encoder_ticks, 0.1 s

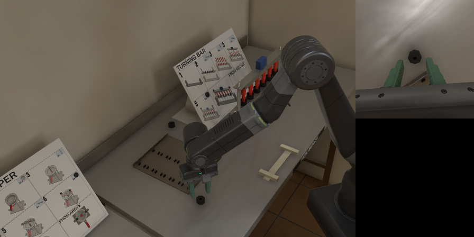R joints -82 40 84 0 55 75, 193 498 54, 0 0 -100, -13 99 0, 42. Torso joints 405. Base. Camera -614 655 962, 80 -11 -59, -20 -98 -9
1111,2509,3007,2047,2674,2902,42,405,0,0,2048

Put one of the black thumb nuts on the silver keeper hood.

1111,2520,3011,2047,2658,2903,42,405,0,0,2048
